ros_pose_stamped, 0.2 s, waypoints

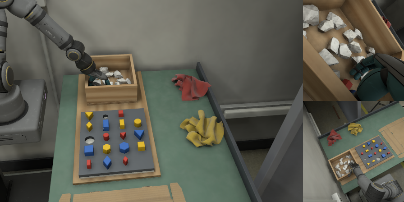R 391 157 49, -17 -8 -98, 98 4 -17, 41, tips 13 13 104, 18 67 105, 4 66 105. Base. Camera 421 -851 897, 15 72 -67, 99 -16 5
pose: {position: {x: 0.3906, y: 0.1565, z: 0.0485}, orientation: {x: -0.687, y: -0.721, z: 0.087, w: 0.033}}
gripper: {position: 0.0413}
thumb: {thumb_x: 0.0126, thumb_y: 0.0127, thumb_z: 0.1042}
index: {index_x: 0.0176, index_y: 0.0668, index_z: 0.1051}
middle: {middle_x: 0.0038, middle_y: 0.0663, middle_z: 0.1049}
base: {forward: 0.0000, left: 0.0000, turn_left: 0.000}

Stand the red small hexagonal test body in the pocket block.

pose: {position: {x: 0.3990, y: 0.1558, z: 0.0473}, orientation: {x: -0.685, y: -0.723, z: 0.087, w: 0.032}}
gripper: {position: 0.0451}
thumb: {thumb_x: 0.0126, thumb_y: 0.0083, thumb_z: 0.1052}
index: {index_x: 0.0186, index_y: 0.0667, index_z: 0.1048}
middle: {middle_x: 0.0029, middle_y: 0.0664, middle_z: 0.1049}
